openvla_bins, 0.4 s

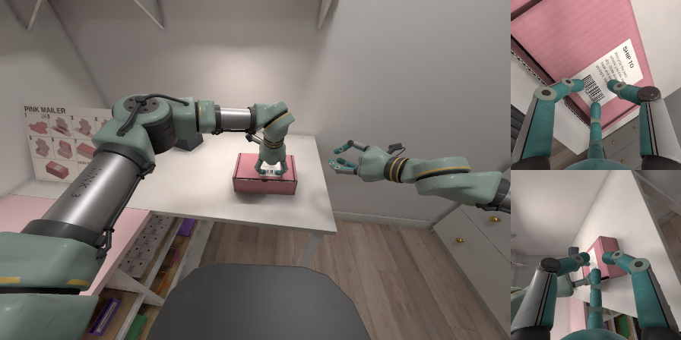R 259 -37 543, -44 -22 87, -1 97 24, 23, tips 0 -19 146, 17 10 146, -17 10 147. L 57 -7 638, 2 51 86, 8 -86 50, 40, tips 0 28 147, 24 -14 147, -24 -14 147. Base. Camera 517, 0 -75 -67

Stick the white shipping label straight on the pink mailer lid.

128 128 128 128 128 128 42 128 128 128 128 128 128 128 128 128 129 129 129 128 128 128 76 128 128 128 128 126 128 128 128 128 128 128 128
